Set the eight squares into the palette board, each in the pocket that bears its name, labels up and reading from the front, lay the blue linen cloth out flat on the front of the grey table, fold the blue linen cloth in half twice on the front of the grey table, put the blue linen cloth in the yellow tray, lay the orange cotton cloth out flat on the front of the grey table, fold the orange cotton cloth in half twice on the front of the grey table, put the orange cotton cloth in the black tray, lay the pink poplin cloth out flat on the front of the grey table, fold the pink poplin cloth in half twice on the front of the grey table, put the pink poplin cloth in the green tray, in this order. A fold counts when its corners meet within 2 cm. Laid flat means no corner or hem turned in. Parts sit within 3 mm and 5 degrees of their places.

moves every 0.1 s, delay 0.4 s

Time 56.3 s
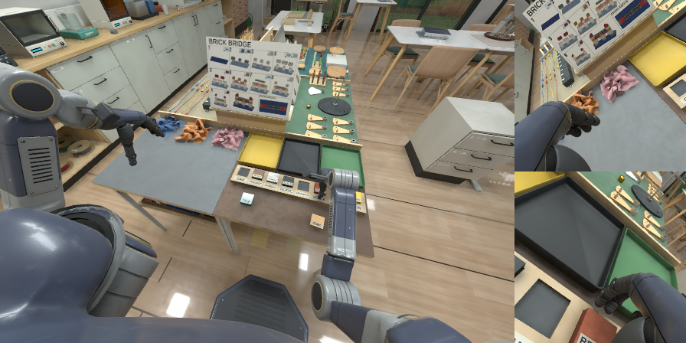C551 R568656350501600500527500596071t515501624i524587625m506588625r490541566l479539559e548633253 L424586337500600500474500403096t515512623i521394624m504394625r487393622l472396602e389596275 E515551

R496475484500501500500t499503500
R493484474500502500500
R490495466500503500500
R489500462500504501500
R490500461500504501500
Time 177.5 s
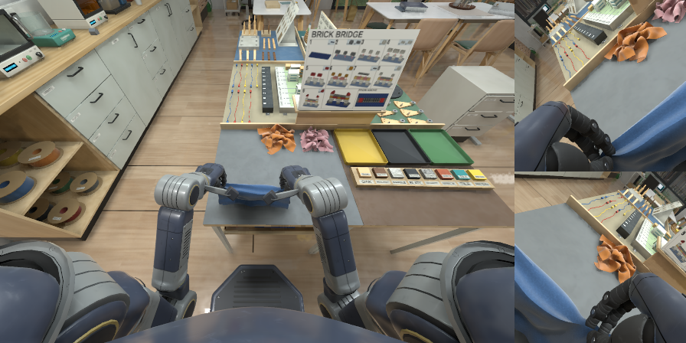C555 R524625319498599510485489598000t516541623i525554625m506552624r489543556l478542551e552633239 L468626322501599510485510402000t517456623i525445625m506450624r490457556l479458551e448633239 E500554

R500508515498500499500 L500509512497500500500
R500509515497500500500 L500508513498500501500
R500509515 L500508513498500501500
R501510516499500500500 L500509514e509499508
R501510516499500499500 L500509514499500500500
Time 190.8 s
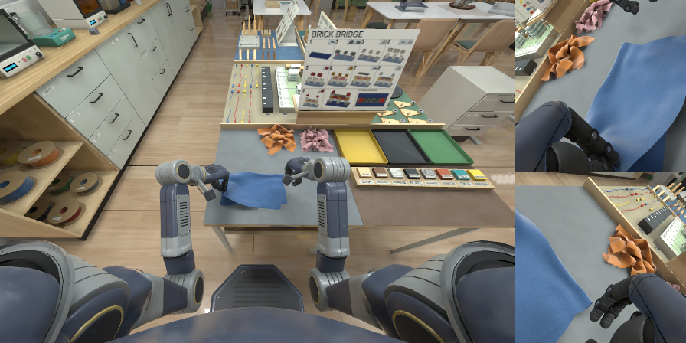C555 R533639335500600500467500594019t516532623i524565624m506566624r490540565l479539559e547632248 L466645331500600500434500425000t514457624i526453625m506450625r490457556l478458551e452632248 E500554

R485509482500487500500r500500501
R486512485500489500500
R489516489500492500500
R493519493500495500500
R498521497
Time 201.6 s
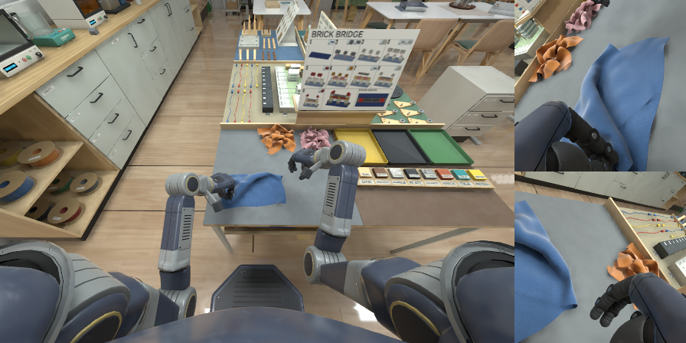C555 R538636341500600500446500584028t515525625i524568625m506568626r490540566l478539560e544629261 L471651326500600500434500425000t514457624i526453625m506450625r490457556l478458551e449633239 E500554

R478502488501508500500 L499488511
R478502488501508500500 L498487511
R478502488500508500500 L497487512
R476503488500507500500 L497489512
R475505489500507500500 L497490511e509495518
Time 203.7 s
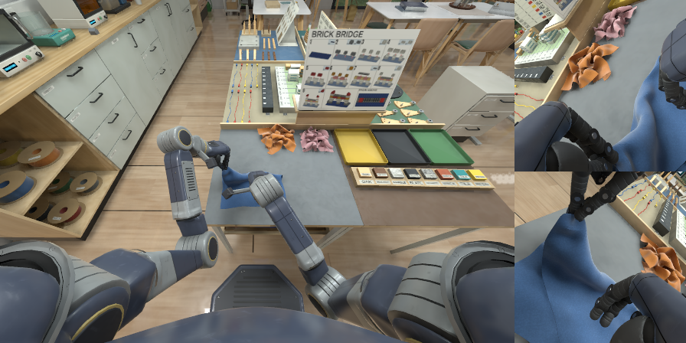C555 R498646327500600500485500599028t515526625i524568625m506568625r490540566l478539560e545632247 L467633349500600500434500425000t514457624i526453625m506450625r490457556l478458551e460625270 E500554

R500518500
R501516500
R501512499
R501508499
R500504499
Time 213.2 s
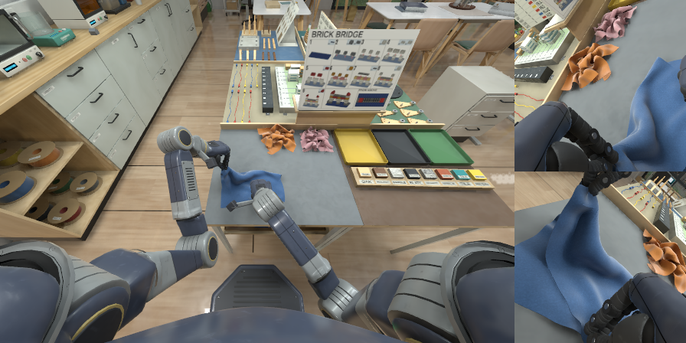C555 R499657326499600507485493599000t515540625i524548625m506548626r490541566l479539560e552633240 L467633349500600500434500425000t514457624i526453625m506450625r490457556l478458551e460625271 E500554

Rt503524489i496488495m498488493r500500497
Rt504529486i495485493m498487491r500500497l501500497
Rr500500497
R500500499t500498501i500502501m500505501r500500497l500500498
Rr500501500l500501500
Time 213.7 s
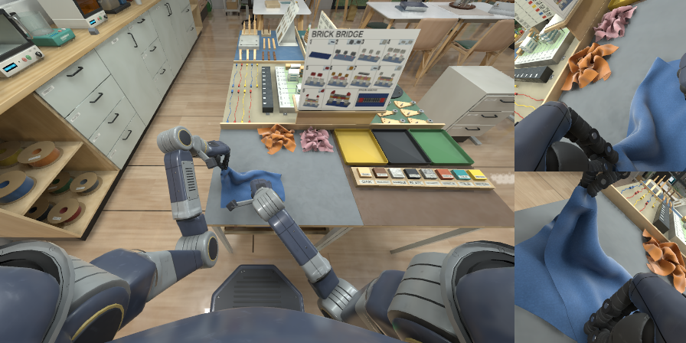C555 R499656326499600506486494599000t515543624i524548625m506546625r490541565l479539559e552633240 L467632348500600500434500425000t514457624i526453625m506450625r490457556l478458551e460625270 E500554

Rt501500500i501500500m500504501r500500502l500500501
Rt501506498i499497499m500499499l500500502
Rt501509496i499495498m500497498l500500501
Rt502511496m500496498r500500499l500500499
Rt502512496i498494498r500500498l500500498
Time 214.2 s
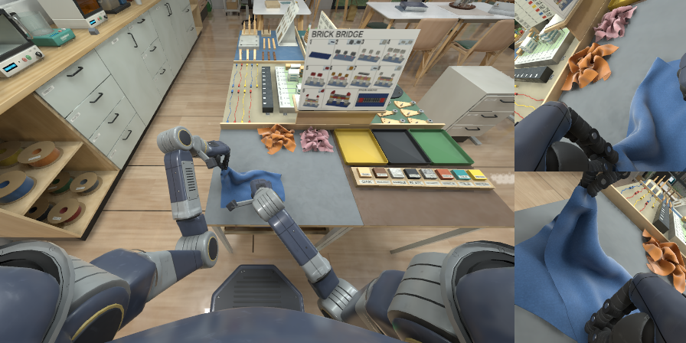C555 R499656326499600506486493599000t515543625i524550626m506549625r490541562l479540556e552633240 L467633349500600500434500425000t514457624i526453625m506450625r490457556l478458551e460625270 E500554

Rt501510496i498496498m499497498r500501498
Rt501508497i499497498m500499499
Rt502508497m500498499
Rt502513495i498494497m500496498r500500499l500501499
Rt502510496i499496498m500497498
Rt502509497m500498499
Rt502510497
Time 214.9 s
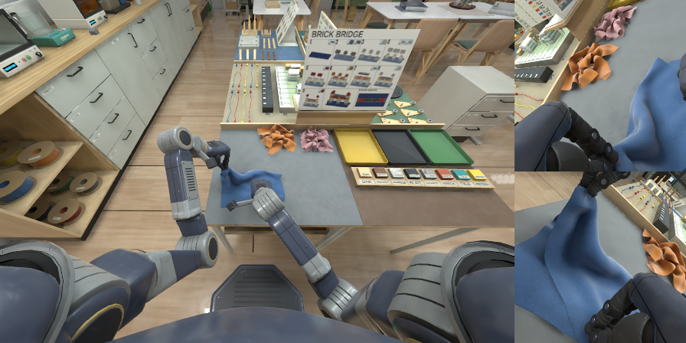C555 R499656326499600506485493599000t514544624i523549625m506548624r490541561l478540556e552633240 L467633349500600500434500425000t514457624i526453625m506450625r490457556l478458551e460625270 E500554

Rt501506498i499498499m499499500
Rt501503499i499500500m500501500r500500502l501499501
Rt501502499m500501500r500499503l501499502
Rt502509497i499497499m500498499
Rt502515494i498494497m499495497r500500499l500501500
Rt502515494m499495497l500501498
Ri498493496r500501498
R500498499t503520491i497488495m500492496r500501498l500500498
R500495499t504523488i496487494m500490494r500500497l500500498
R500492500t503519491i496490496m499492496r500500497l500501498
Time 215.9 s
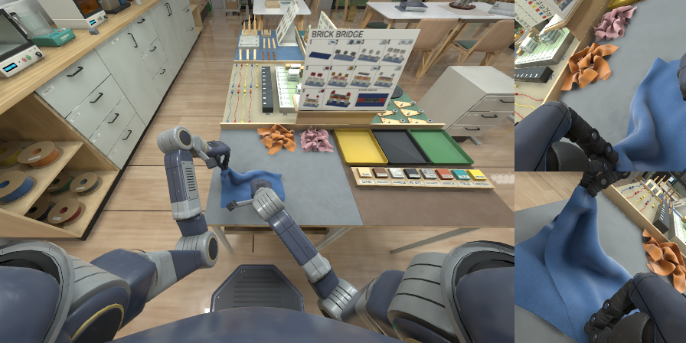C555 R499656326499600506485493599000t515545624i524550626m506548624r490541563l479540556e552633240 L467633349500600500434500425000t514457624i526453625m506450625r490457556l478458551e460625270 E500554

R500491500t502516493i497491496m499493496r500501498
R500492500t504520491i497488495m501491495
Rt503517492i497489496m500492496
Rt503517492i496490496m501493496
Rt503511494i496492496m502496497
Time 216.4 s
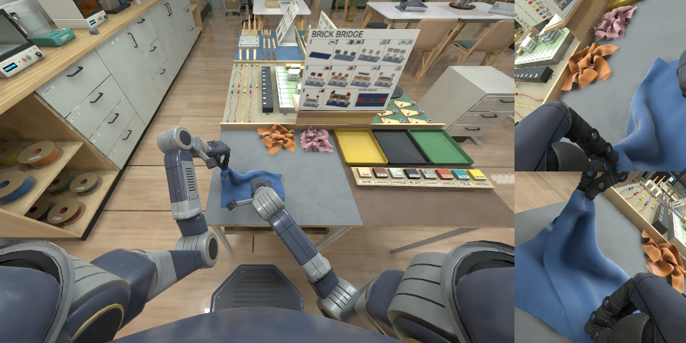C555 R499654326499600506485493599000t514548622i523550625m504547624r490541559l478541553e551633241 L467633349500600500434500425000t514457624i526453625m506450625r490457556l478458551e460625270 E500554

Rt502506497i497494497m502499499
Rt503510495i498492496m502496497r499500500
R500499501t501501499i499499499m501501500r500499502l500500501
R499499503499500500500t500482503i500514501m501513501r500499505l501498503
R498500507498500500500t499469504i499524501m501525503r500499503l501498506
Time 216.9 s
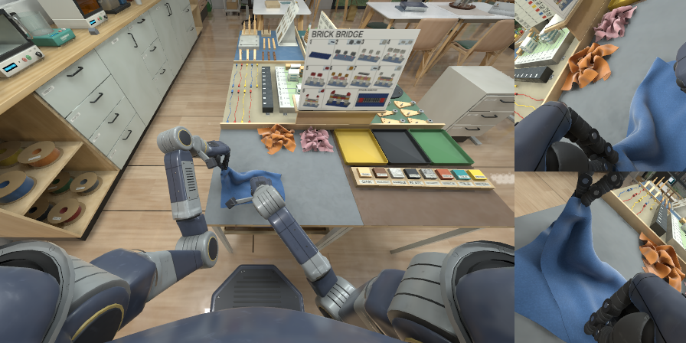C555 R499652326499600506485493599000t514552621i524549625m504546623r490542558l478541552e551633241 L467633349500600500434500425000t514457624i526453625m506450625r490457556l478458551e460625270 E500554

R497501509498500500500t500469504i500523500m501529503r500498504
R498504507t499477501i499515499r500498503l500500504
R500509504499500500500r500499503l500500502
R501510502
R501509501r500501501
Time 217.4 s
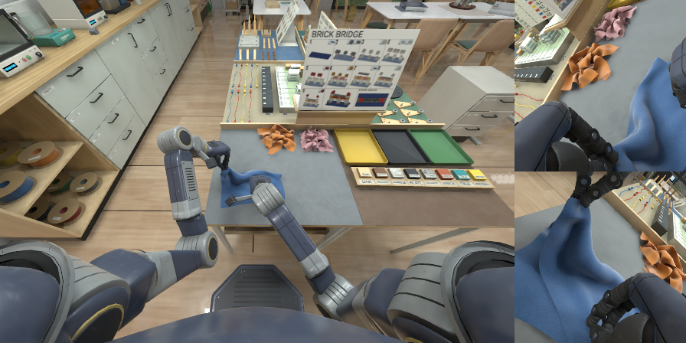C555 R499652328499600505486495599006t516539623i524563626m506558624r490541562l479540556e549633243 L467633349500600500434500425000t514457624i526453625m506450625r490457556l478458551e460625270 E500554

R500507499r500501501
R500505499
hold
R501505499500500499500
hold
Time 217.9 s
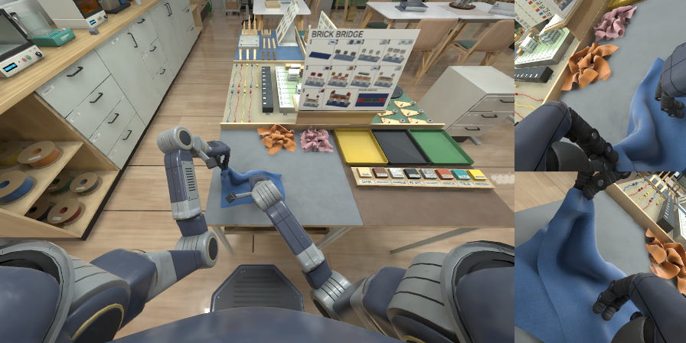C555 R498657331499600503485497599046t515517624i523578625m507577625r490540565l479539560e548632244 L467633348500600500434500425000t514457624i526453625m506450625r490457556l478458551e460625270 E500554

hold
Rt500503501i500497501m500496500
Rt500505500i500496500m500495500
Ri500495500m500495500
Ri500494500m500495500
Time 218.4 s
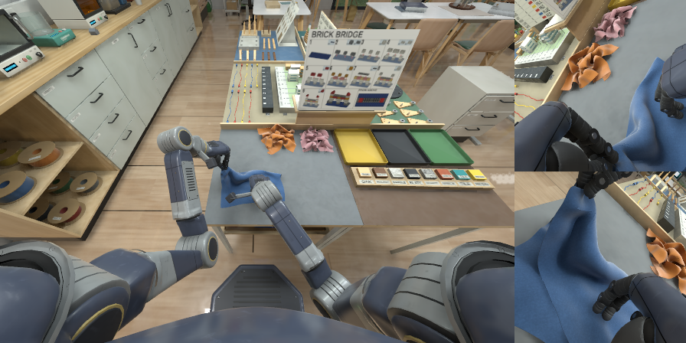C554 R498657331499600503485497599047t515516624i523578625m507577625r490540566l479539560e548632245 L467633349500600500434500425000t514457624i526453625m506450625r490457556l478458551e460625271 E500554

Rt501504500m500495500
Rt501504500i500495500m500495500
Ri500494500m500495500
Rt501505500i500494500m500495500
Ri500494500m500495500
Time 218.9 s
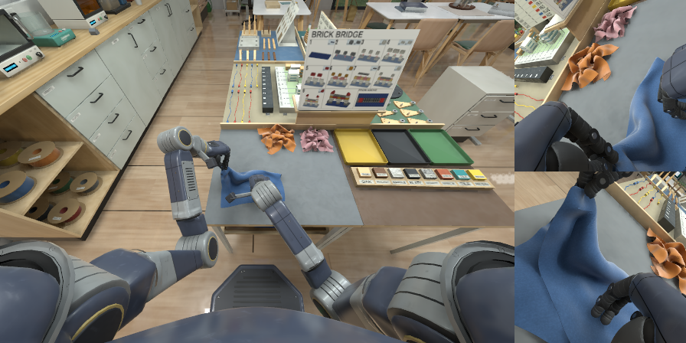C554 R498657331499600503485497599037t514518624i523571626m507570625r490540566l479539560e548632245 L467633349500600500434500425000t514457624i526453625m506450625r490457556l478458551e460625271 E500554

Rt501500500i500494500m500495500
Ri500494500m500495500
Ri500494500m500494500
Ri500494500m500494500
Ri500493500m500494500
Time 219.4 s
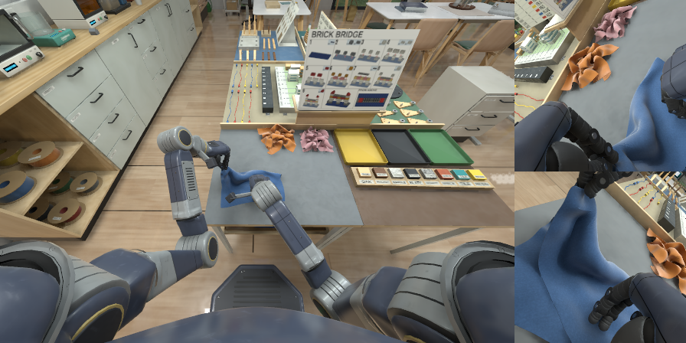C554 R498657331499600503485497599027t515520624i523562626m506562626r490540566l479539560e548632245 L467633349500600500434500425000t514457624i526453625m506450625r490457556l478458551e460625271 E500554

Ri500493499m500494499
Ri500493498m500494499
Rm500494500
Rt500505500i500499500m500499500
Rt501510499i499497499m499498498r500500498l500500498
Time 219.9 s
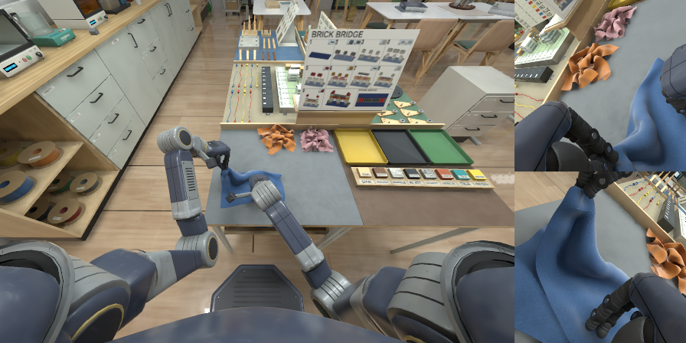C555 R498657331499600503485497599019t515519624i524553626m507553626r490540566l479539560e548632245 L467633349500600500434500425000t514457624i526453625m506450625r490457556l478458551e460625271 E500554

Rt501514498i498495498m499497497
Rt501509499i500501500m500501499r500500498
R500504499t500499500i502516503m501515502r499500500
R500503499t500491501i502526502m501526502r500500502l500500501
Rt500489501i501525501m500521501
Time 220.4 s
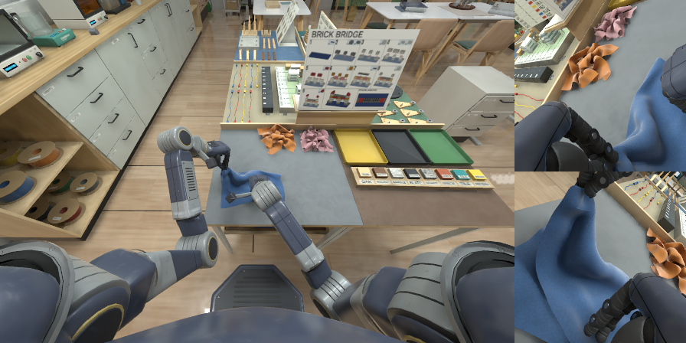C554 R498657331499600503485497599008t515524623i523546624m506548624r490540565l479539559e548632245 L467633349500600500434500425000t514457624i526453625m506450625r490457556l478458551e460625271 E500554

Rt500488501i499520499m499516500l500500501
Rt500489501i498517498
Rt500490501i499507499m500504500
Rt500491501i500500501
Ri501496501
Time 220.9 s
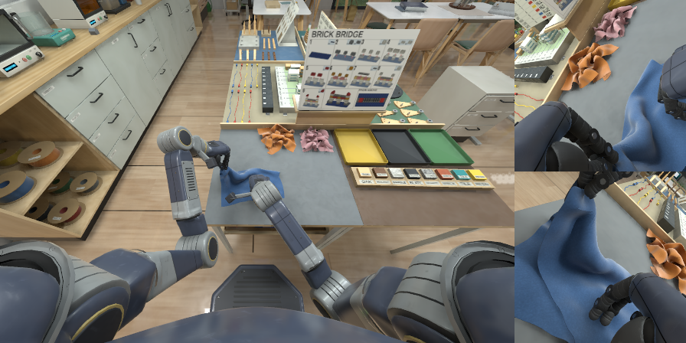C555 R498657331499600503485497599034t515522623i525571626m507572625r490540566l479539559e548632245 L467633349500600500434500425000t514457624i526453625m506450625r490457556l478458551e460625271 E500554

hold
R501504498499500500500
R501504498498500500500t501497500
hold
Rt501498500
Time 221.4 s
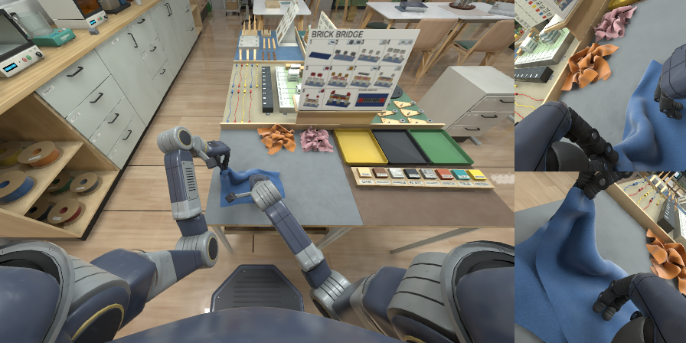C555 R498657331499600503485497599049t515514624i524578625m506577625r490540566l479539559e548632245 L467633349500600500434500425000t514457624i526453625m506450625r490457556l478458551e460625270 E500554

R500503498500500499500t500501500i500499500m500499500
Rt501509499i499496499m500496499r500500498l500500499
Rt501515498i499493499m500493498r500500497l500500497
Rm500494499r500500497l501500497
Rt500506500r500500497
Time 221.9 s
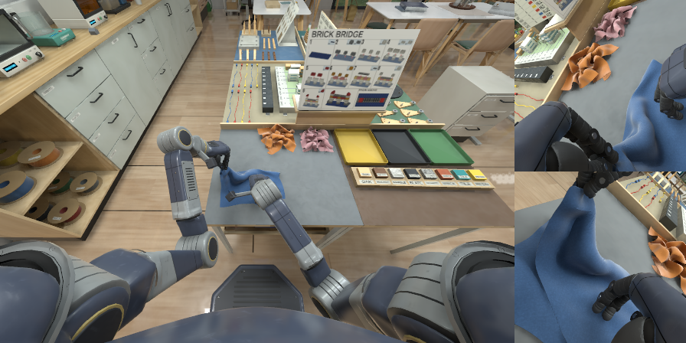C555 R498657331499600501486499599049t515513624i524578625m506577625r490540566l479539559e547632245 L467633349500600500434500425000t514457624i526453625m506450625r490457556l478458551e460625270 E500554

Rt500502500i500497500m500497500r500500497l501501498
Rr500500497l500500498
R501502498t500500501m500498501r500500497l500500498
Rt500498501m500500501r500501498l500501498
Rl500501499
